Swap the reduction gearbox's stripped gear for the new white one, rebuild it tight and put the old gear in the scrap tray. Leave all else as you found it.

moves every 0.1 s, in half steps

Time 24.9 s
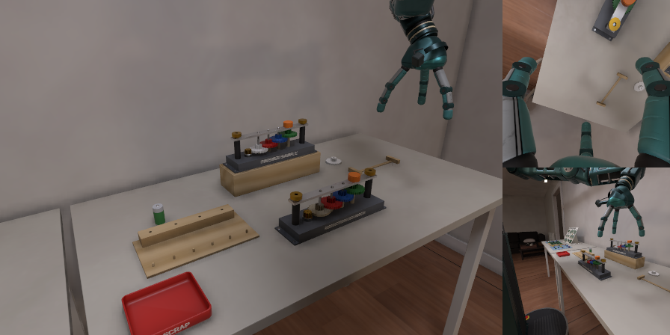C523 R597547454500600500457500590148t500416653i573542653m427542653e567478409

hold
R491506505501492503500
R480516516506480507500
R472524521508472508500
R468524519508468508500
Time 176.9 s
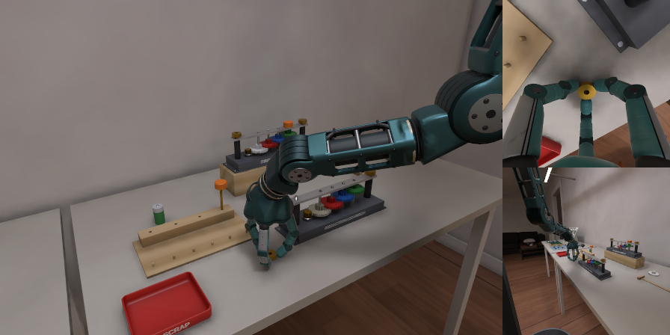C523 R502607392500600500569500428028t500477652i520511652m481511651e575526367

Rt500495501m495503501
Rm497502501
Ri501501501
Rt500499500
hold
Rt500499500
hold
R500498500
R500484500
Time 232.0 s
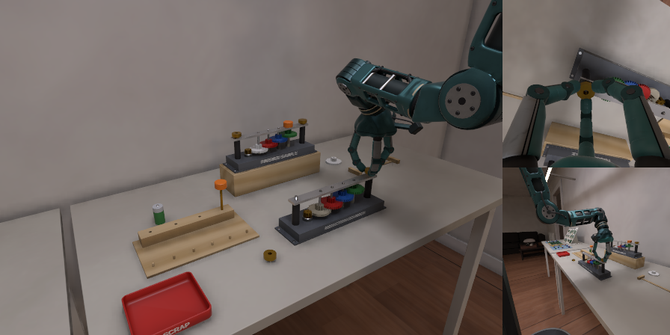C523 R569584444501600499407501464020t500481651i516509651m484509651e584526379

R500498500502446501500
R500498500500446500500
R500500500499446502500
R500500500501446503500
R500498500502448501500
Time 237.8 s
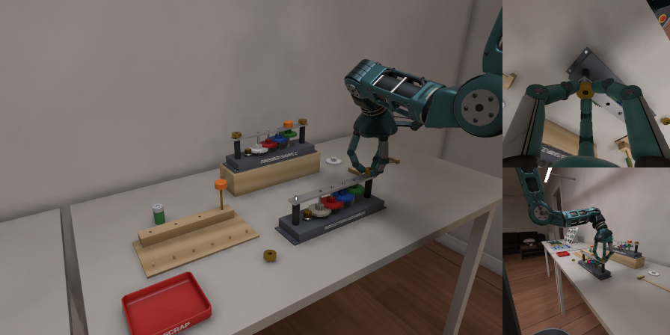C523 R569584444501600500429500430020t500481651i515509651m484509651e587527374

R501498503499448502500i470482476m530482477
R499498502501448503500t500523487i473483479m527484480
R499498502502446501500t500524486i471482477m529482478
R499498502502446501500t500528483i467480473m532480474
R499498502500446500500t500525486i471482477m529482478
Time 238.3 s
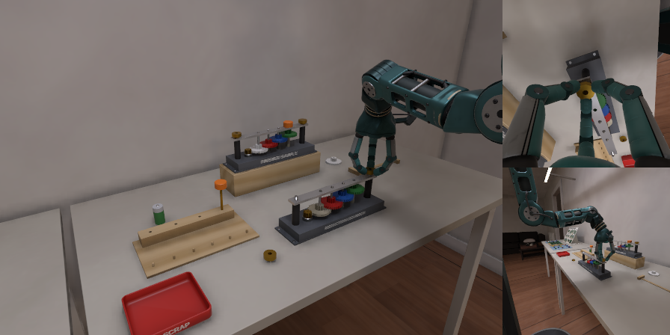C523 R570584444500600500472500404020t500481651i515509651m484509651e591528367

R499498502500446500500t500524486i471483478m528483479
R499498502500446500500t500523487i473483479m527483480
R499498502501450503500t500526484i469481475m531481476
R499498502501470503500t500529482i466479471m534479472
R499496502500490500500t500532479i463477466m537478467
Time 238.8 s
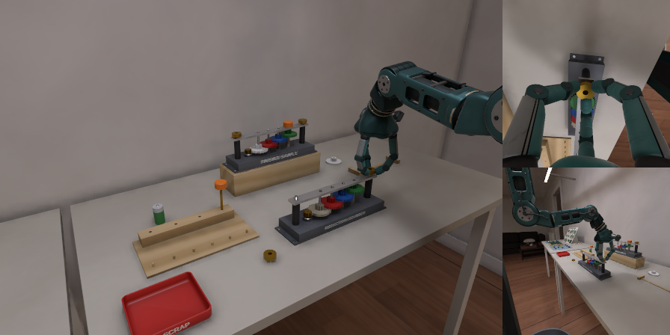C523 R570584444500600500510500401019t500481651i515509651m484509651e592528364

R497496501500498500500i463477466m537478467
Ri463478466m537478467
Rt500525486i470482477m529482478
Rt500509496i489493494m511493494
Rt500499500i500500501m499500500
Rt500499500i501500500
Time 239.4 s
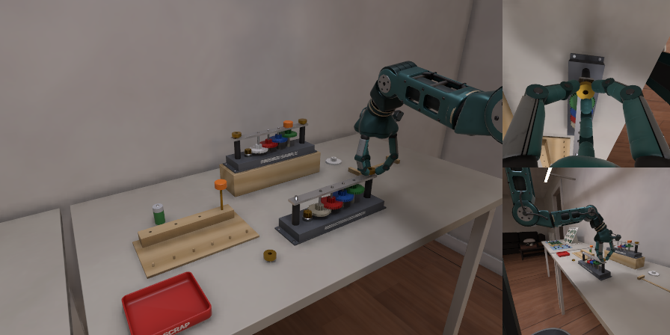C523 R570583444500600501511501401022t500480651i516509652m483510652e592528363

Rt500498499i501500499m499500499
R499500502t500498500i500500499m499501500
Rt500498500i500500499m498501500
Rt500499500i500500499
R501502498498506499500
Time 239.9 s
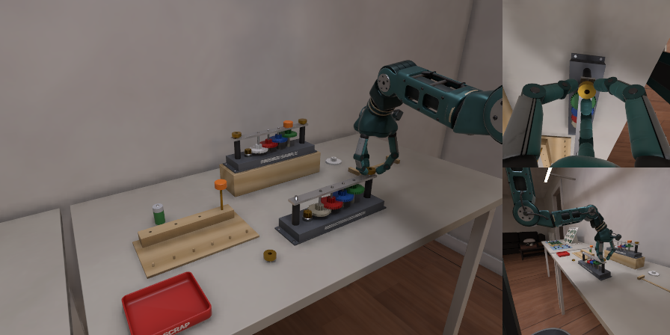C523 R569583444500600501511501401028t500477651i519511652m481511652e592528364

R499502497498536499500i499500499
R499502497498568499500
R500500500500584500500t500499501i502501500m499501500
R500500500501586498500
R500500500501586498500
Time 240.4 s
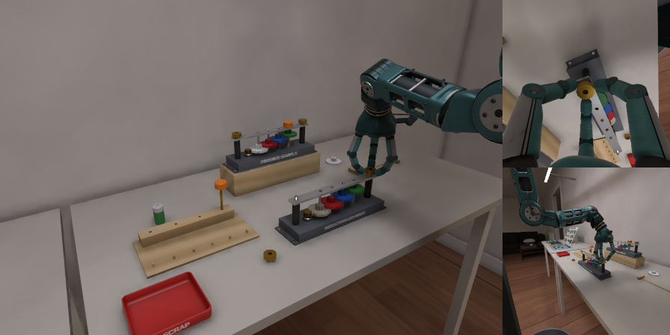C523 R570584444500600500454500411030t500476652i520511651m480512652e590528369

R499500502500586500500t500499501i502501501m499501501
R499500502500586500500
R499500502500588500500t500499500m499501501
R499500502500586500500t500499500
R500500500498580499500
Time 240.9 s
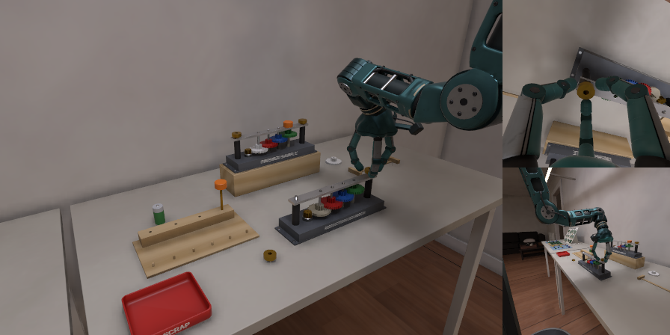C523 R569584444500600501404500472033t500475652i521512652m478513653e583526380

R500500500498550499500i501501500
hold
R500498500500502500500
Rt500503500i498499500m503498500
R500500500t500505500i496498500m505497500
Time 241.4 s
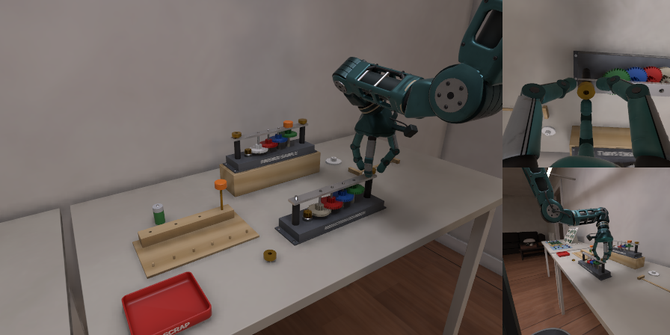C523 R570583444501600500400501495034t500475652i522513652m478513653e582525384

Rt500505500
Rt500505500i496498500m504498500
Ri496498500m500500499
Rt500511495i487493494m515491492
Rt500518490i479488487m524486485
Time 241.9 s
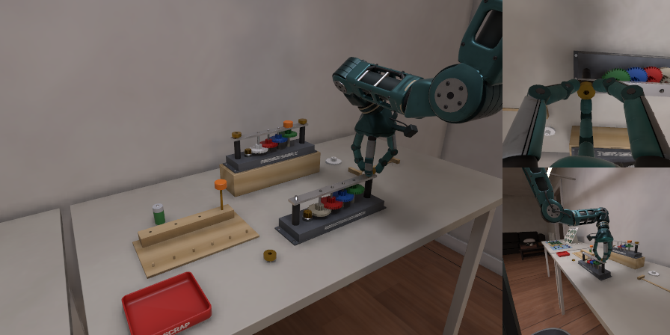C523 R570584444500600500400501495023t500481653i517510652m482510652e582525384

Rt500520489i477487484m527485483
R500498500500496500500t500517491i479488487m524486486
R501498498500478500500i480489488m522487486
R501498498500458500500i481489488
R501498498500448500500t500516492m522487487
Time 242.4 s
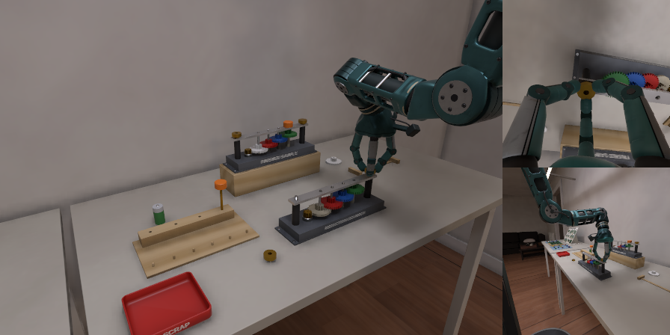C523 R569584444500600500402500479021t500482652i516509651m484509652e583525382

R501498498500446500500t500517491i480489488m523487486
R501498498500446500500t500520489i477487485m525485483
R500498500500446500500t500522488i475486483m528484481
R500498500500446500500t500523486i474485481m529483479
R501498498500446500500t500521488i476486484m526485482
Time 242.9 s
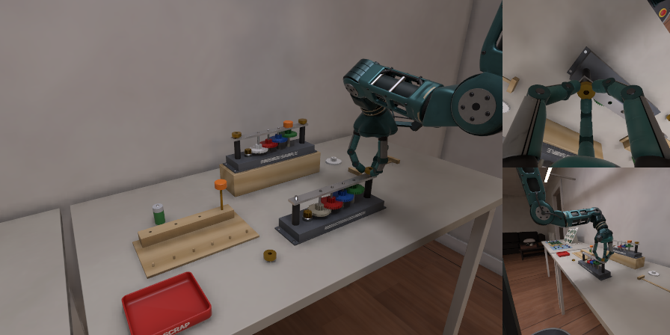C523 R569584444501600500425500434020t500482652i516509651m484509652e587527374

R501498498500446500500t500516492i482490489m520488488
R501498498502446501500t500519490i478487486m524485484
R500498500502446501500t500522487i474485482m528483480
R500498500500446500500t500520489i477487484m525485483
R500498500500446500500t500519490i478487486m524486485
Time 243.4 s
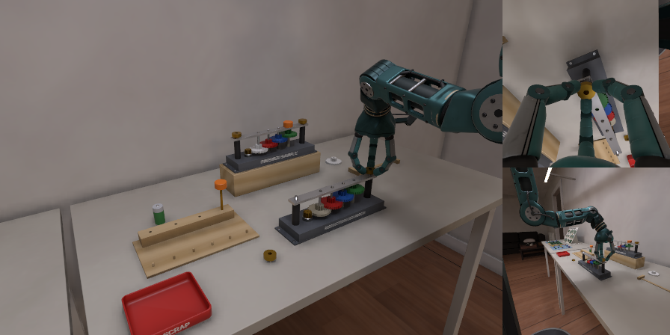C523 R569584444501600500467500406020t500482652i516509651m484509652e591528367

R500498500499446502500t500517491i480488487m522487486
R500498500499446502500t500518491m523486486
R500498500502450501500m523486486
R500498500502470501500
R500498500500490500500
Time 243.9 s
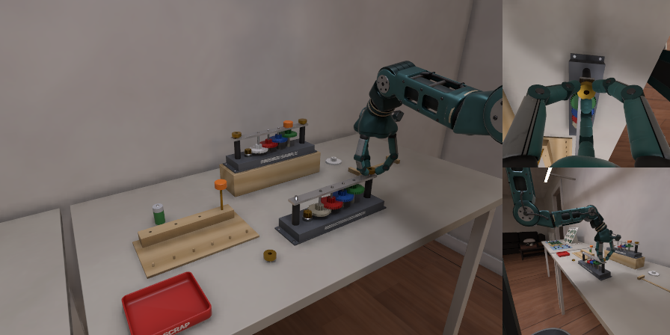C523 R569584444500600500510500400021t500482652i516509651m484509652e592528364

hold
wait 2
Rt500517491m522487486
hold
R501496498
hold
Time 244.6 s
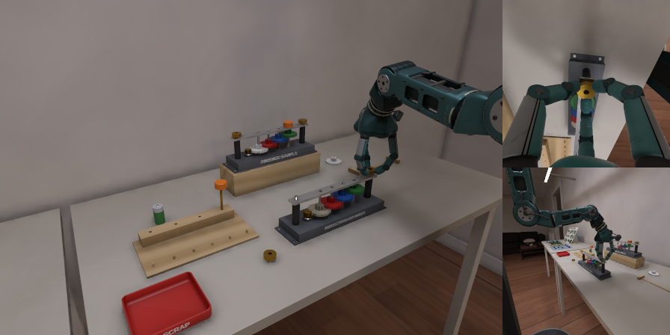C523 R570584444500600500510500401021t500482652i516509651m484509652e592528364

Rt500519490i478487486m524486485
Rt500518491i479488487m522486486
Rm522486486
Rt500509496i489494494m512493494
Rt500500499i499500500m501500500
Rt500499500i501500500m499500500
Rt500499500i501501500m499501500
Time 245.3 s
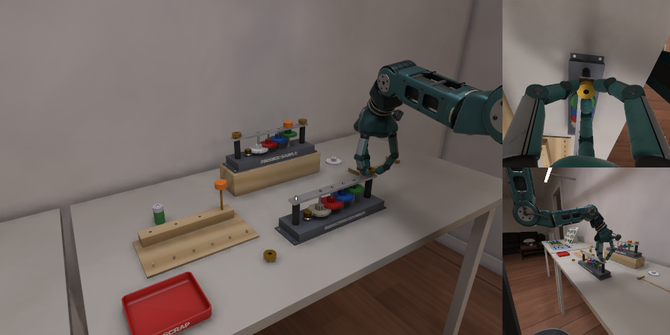C523 R570583444500600500510500401025t500479652i518510652m482510653e592528364

Rt500499499i501501499m499501499
Rt500498499i502501499m498501499
Rt500497500i503502500m497501500
Ri502501500m498501500
R500502500500518500500i502501501m498501501
R500502500500552500500t500498500m498501500
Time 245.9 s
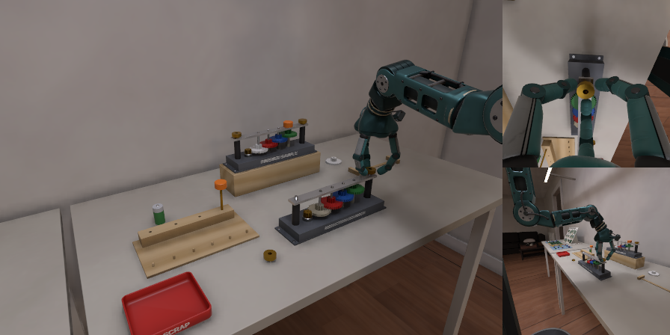C523 R570583444500600500500500400032t500476652i521512652m479512652e592528364

R498500499500578500500
R497498501500586500500i501501500
R499500502500586500500
R499500502501586498500
R500500500501588498500
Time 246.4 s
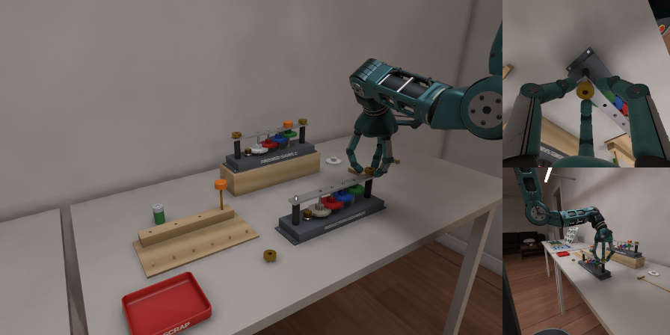C523 R570583444500600501428501430035t500474652i522513652m478513652e588527372

R499500502500586500500
R499500502497586501500
R500500500498586499500
R500500500498566499500
R500498500500532500500
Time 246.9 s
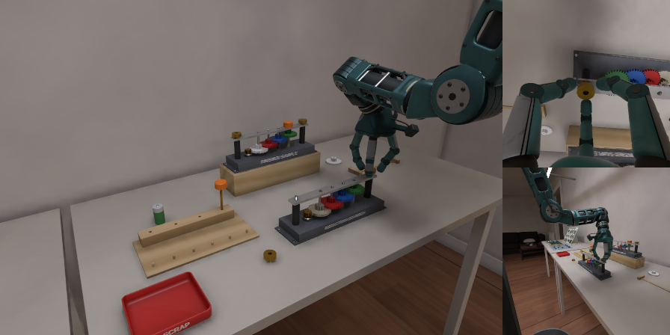C523 R570583444500600500400500493035t500474652i522513652m478513652e582525383

hold
hold
Rt500504500i497498500m504498500
hold
Ri497498500
